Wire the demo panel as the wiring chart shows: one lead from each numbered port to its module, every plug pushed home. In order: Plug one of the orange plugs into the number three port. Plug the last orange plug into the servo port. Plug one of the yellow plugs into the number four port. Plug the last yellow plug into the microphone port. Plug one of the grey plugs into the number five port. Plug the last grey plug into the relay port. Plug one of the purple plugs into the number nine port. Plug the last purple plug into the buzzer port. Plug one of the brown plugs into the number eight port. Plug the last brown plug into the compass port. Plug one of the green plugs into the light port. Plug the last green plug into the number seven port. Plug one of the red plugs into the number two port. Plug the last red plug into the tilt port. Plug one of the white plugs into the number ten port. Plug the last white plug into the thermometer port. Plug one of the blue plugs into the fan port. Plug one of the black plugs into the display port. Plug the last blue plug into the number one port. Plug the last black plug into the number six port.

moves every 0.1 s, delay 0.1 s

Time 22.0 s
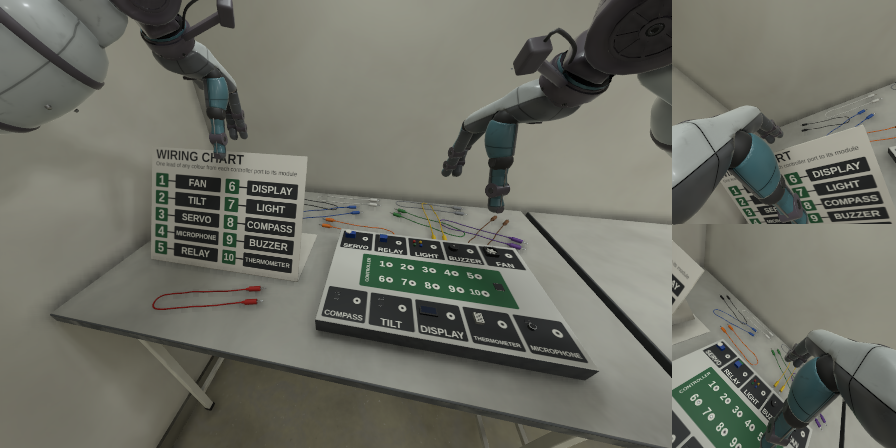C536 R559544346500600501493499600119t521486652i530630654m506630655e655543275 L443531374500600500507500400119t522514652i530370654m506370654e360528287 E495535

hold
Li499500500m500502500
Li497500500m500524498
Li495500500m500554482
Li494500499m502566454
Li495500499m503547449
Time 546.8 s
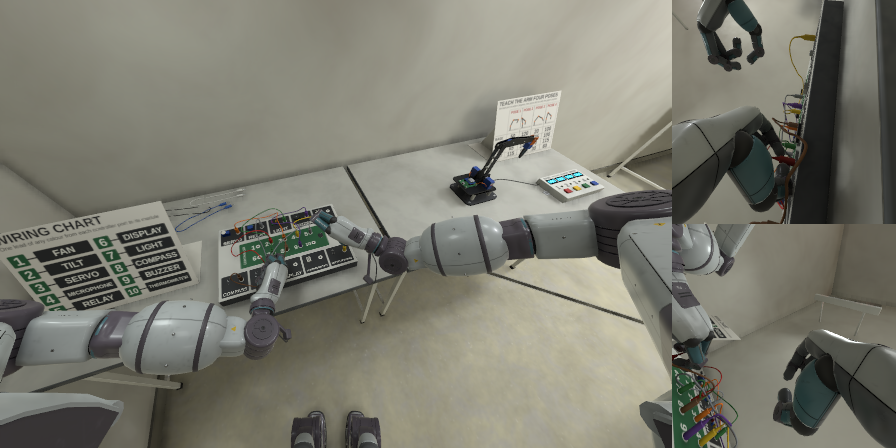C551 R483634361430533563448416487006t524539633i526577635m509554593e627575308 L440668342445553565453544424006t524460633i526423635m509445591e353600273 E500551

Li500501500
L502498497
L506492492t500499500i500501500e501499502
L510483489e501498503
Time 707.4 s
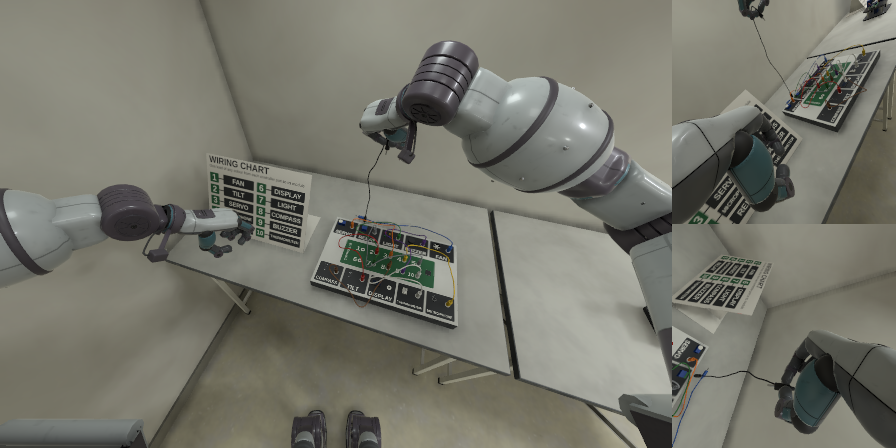C551 R530577385537579549421500561000t524543634i527568636m509556578e633570305 L426632338503600502427504432006t524461633i527423635m509446593e327542247 E500551

R497465520497495502500 L463497491498487502500
R498470517498496501500 L462497491499488501500
R498477513499498501500 L460497491499488501500
R499483510499499501500 L457498491499487501500
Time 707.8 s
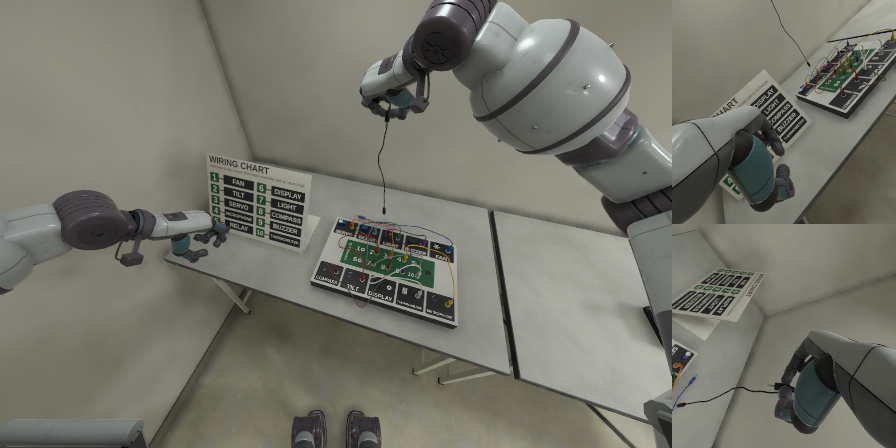C551 R528563393533581548417500556000t524543634i527568636m509556578e629564311 L411630335501600500440500420006t524461633i527423635m509446593e325544232 E500551

R500491506500499500500 L455497490499487501500e500508458
R500496502t501509496i502491495 L452497489500487501500e503510454
R499500500t501506497i501494497 L449496488500487501500e505510454
L447495488501488500500e507507456
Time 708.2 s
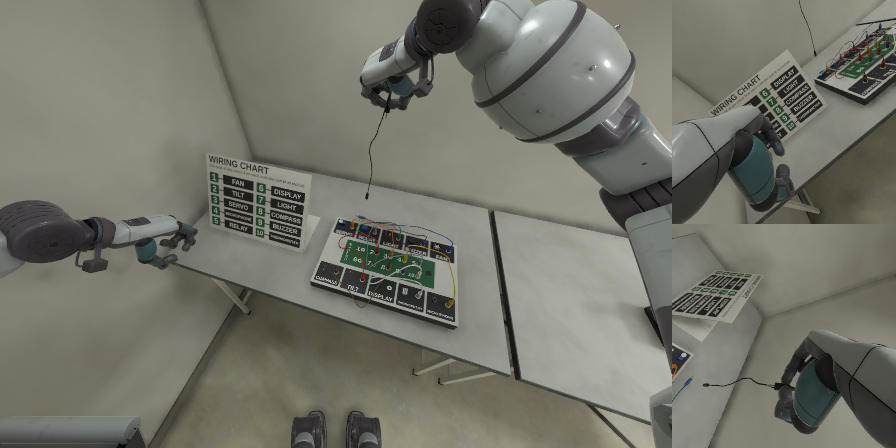C551 R528560394532582548417500555000t524543634i527568636m509556578e628562312 L392629330500600499456499410006t524461633i527423635m509446593e325546213 E500551

L451497488500492500500e507506464
L459499490500496500500
L476498496
R501499501
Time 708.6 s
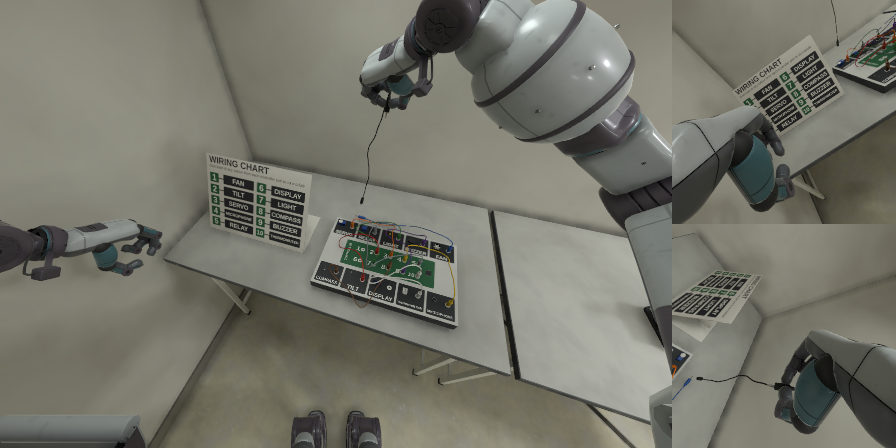C551 R528559395532582548417500555000t524543634i527568637m509556578e628561313 L373628326501600500465500406006t524461633i527423635m509446593e328548198 E500551

L500500501
L500500500
hold
L500500500500499500500
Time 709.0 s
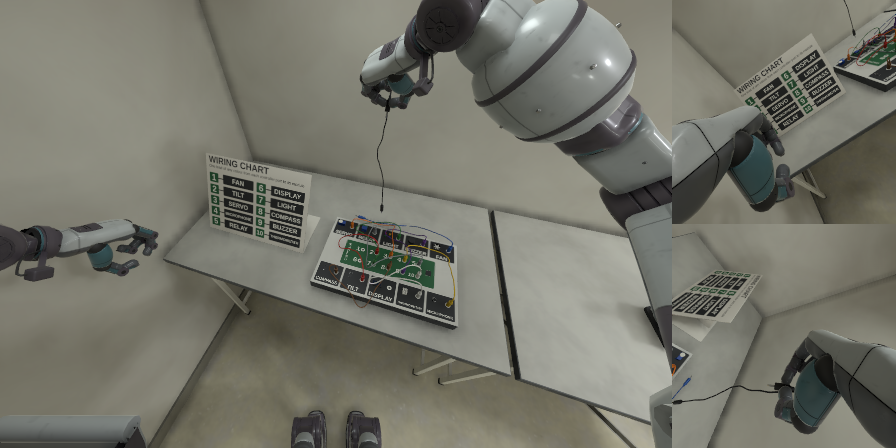C551 R528559395532582548417500555000t524543634i527568637m509556578e627561313 L372627326500600500465500406006t524461633i527423635m509446593e328548196 E500551

hold
hold
L500500500
hold
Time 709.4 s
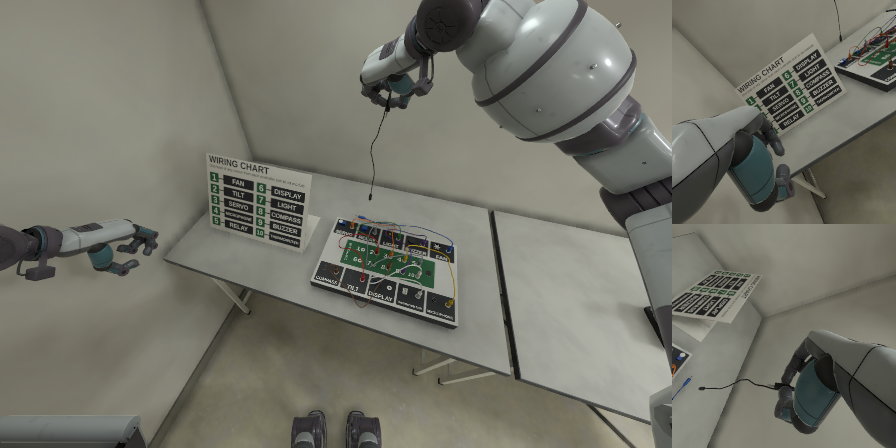C551 R528559395532582548417500555000t524543634i527568637m509556578e627561313 L372627326500600500466500406006t524461633i527423635m509446593e328548197 E500551

hold
hold
hold
hold
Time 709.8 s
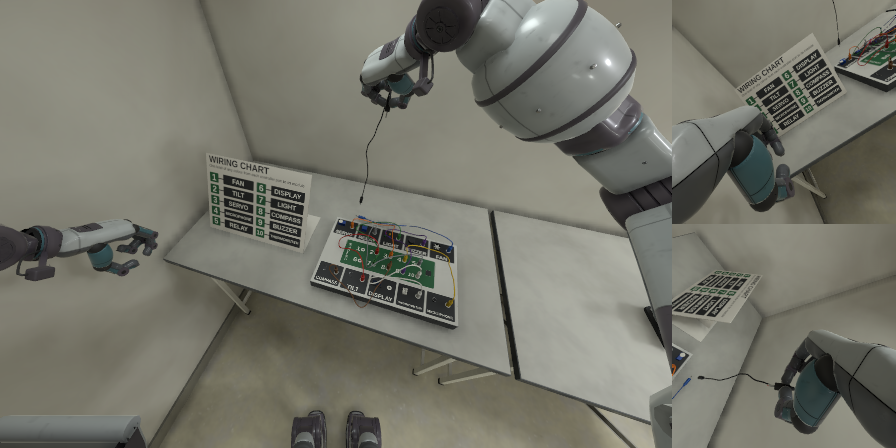C551 R528559395532582548417500555000t524543634i527568637m509556578e627561313 L372627326500600500466500406006t524461633i527423635m509446593e328548197 E500551

hold
hold
hold
hold
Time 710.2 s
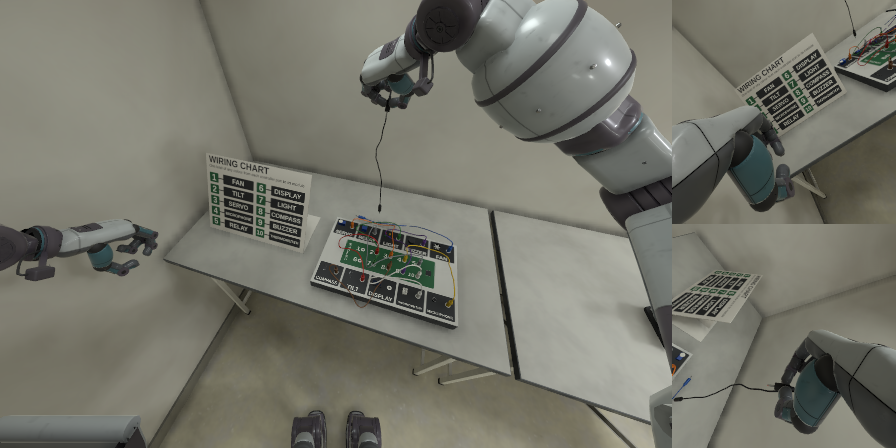C551 R528559395532582548417500555000t524543634i527568637m509556578e627561313 L372627326500600500466500406006t524461633i527423635m509446593e328548197 E500551

hold
hold
hold
hold
